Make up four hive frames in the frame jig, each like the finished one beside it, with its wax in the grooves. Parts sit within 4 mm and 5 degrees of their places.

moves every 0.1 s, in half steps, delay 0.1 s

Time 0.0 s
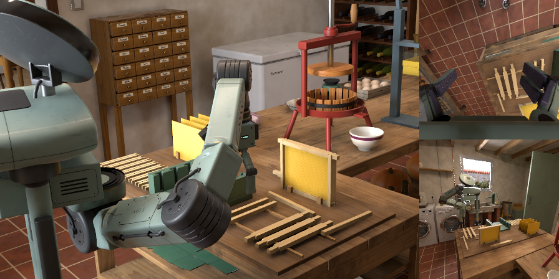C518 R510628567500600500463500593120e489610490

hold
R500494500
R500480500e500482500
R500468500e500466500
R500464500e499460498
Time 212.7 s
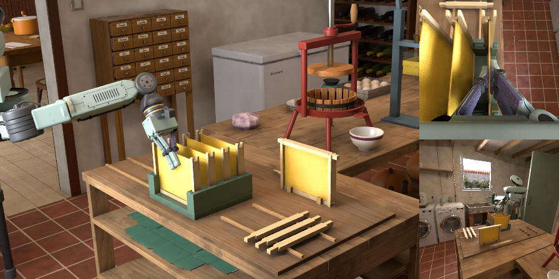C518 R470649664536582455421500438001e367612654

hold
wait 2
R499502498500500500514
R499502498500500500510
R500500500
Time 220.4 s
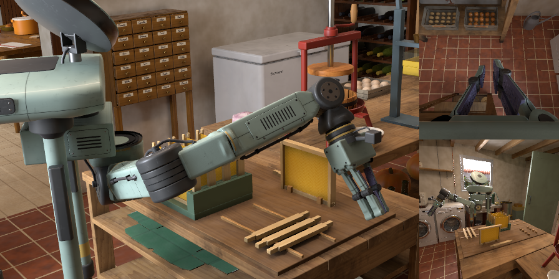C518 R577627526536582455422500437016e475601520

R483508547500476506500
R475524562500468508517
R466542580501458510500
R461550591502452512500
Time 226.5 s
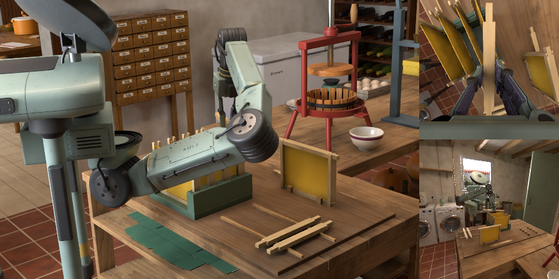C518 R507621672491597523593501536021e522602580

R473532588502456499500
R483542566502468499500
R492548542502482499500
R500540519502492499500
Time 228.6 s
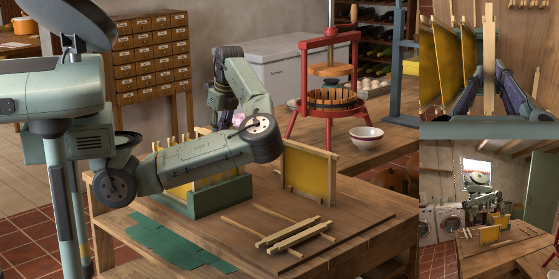C518 R502637690484597520578500562021e526612595

R500506500
hold
R500504500
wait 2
R500500500
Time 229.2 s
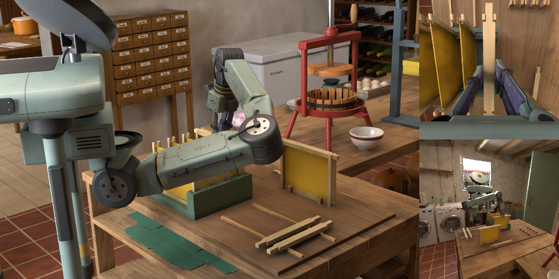C518 R502638690484597520578500562021e526612595

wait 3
R500500500500500500515
R500500500500500500512
hold
hold
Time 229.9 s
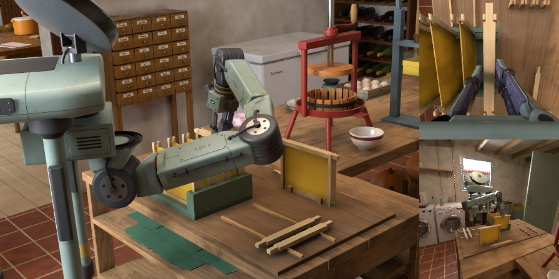C518 R501638690484597520578500562033e526612595

hold
hold
R500496500
R501486502
R502474499
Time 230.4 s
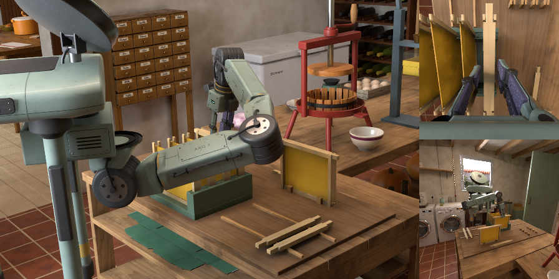C518 R502637690484597520578500562033e526612595

R506466492500504500500
R514464477500512500500
R530468453500524500500
R541478431500536500500
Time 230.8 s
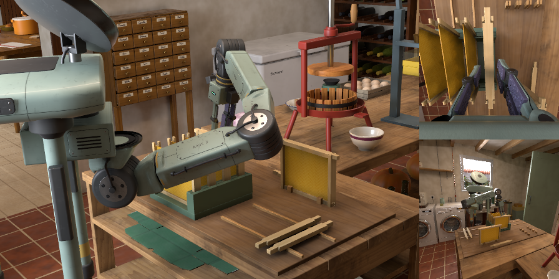C518 R504631687485597521582500557033e525609593

R548494412500546500500
R550508403500550500500
R547516400498550501500
R544522397498552501500
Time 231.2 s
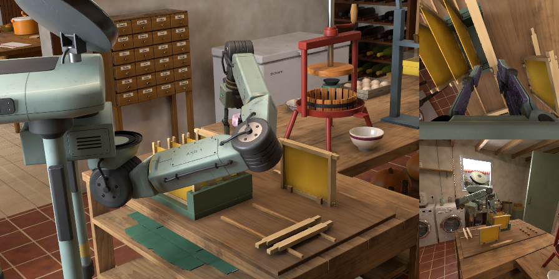C518 R515631665495597526598500522033e520609567

R544526397498552501500
R542530397498552501500
R540534398498552501500
R541538395500552500500e443532411
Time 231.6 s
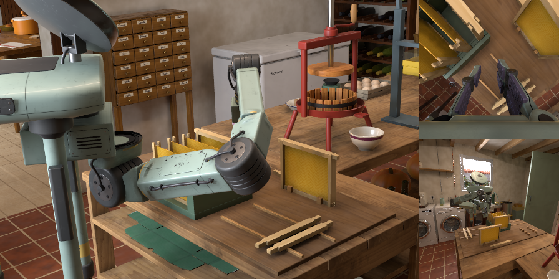C518 R524637642505597526598500482033e509613544

R541540402500550500500
R544546405498552501500
R547552414498552501500
R551558421498552499500
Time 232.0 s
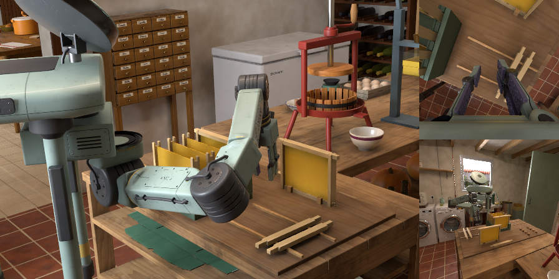C518 R532645624512597523587500451033e500618531

R554566431498550499500
R548570445498542501500
R535570464500530500500
R521562479499518498500
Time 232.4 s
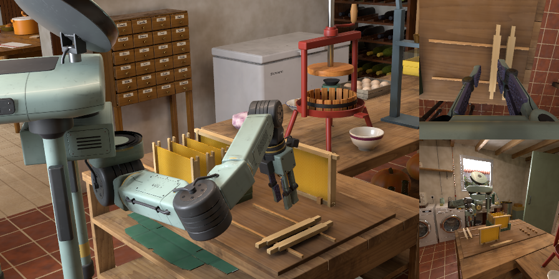C518 R542660610519597517566500425033e491623523

R508544491
R501528498
R500514500
hold
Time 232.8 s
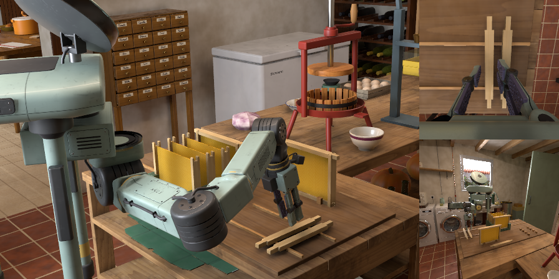C518 R544669609520597516562500421033e489628521

hold
R502510499500500500497
R502522501500500500507
R502532501
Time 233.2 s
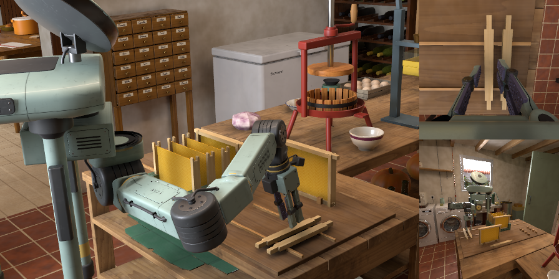C518 R544670608520597516562500421032e489629521

R502534499500500500515
R502530499
R502520499500500500497
R500512500
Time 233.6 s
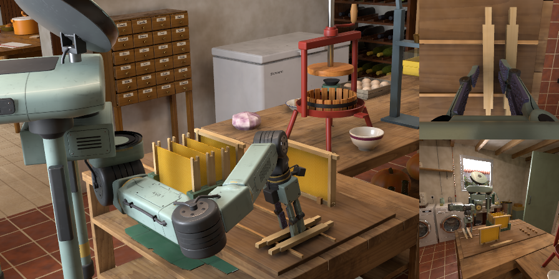C518 R545677609520597516562500421041e489632521

hold
hold
R500500500500500500470
hold
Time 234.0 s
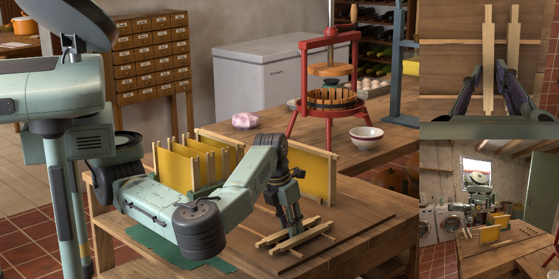C518 R544678609520597516562500421030e489633521

hold
hold
hold
hold
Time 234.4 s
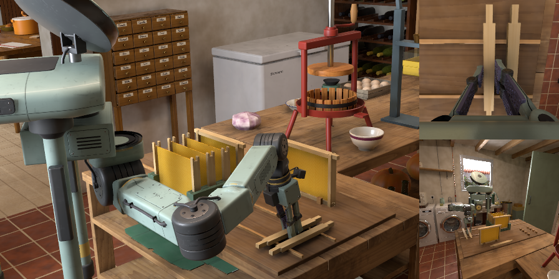C518 R544678609520597516562500421021e489633521

hold
hold
R500488500
R498470501500498500500
R494450506500494500500
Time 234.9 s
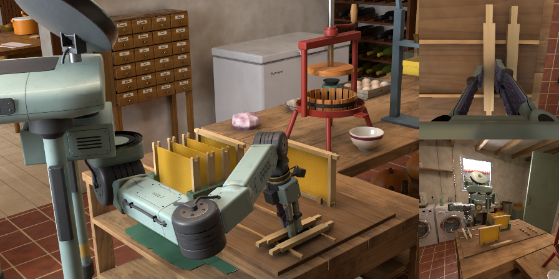C518 R544675609520597516562500422021e489631521

R487432512500486500500
R475416529500476500500e517466516
R463406543500466500500e526464523
R451404553500458500500
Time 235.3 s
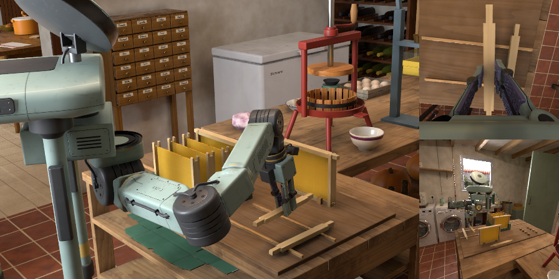C518 R539658614518597519574499433021e492624524

R446408556501454502500
R444416561501452502500
R440420569501448502500
R437428574501448502500
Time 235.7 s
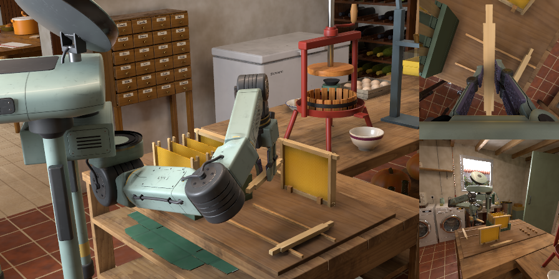C518 R529641625511597523591499458021e497617529

R432436577501448502500
R427444581500446500500
R427450581500448500500
R426458586501448502500
